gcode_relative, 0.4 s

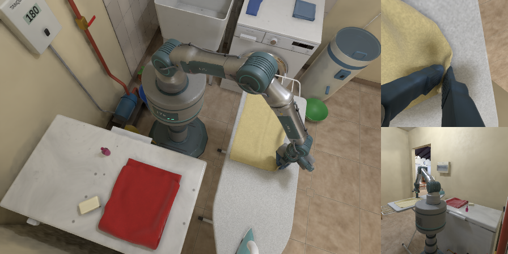R 245 662 43, 10 12 -99, 62 77 15, 4. Camera 620 270 1092, -38 -10 -92, -31 95 2

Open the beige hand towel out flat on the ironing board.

G91 G1 X-4.5 Y-11.5 Z54.1 A-5.4 B4.7 C-0.1 S0.1
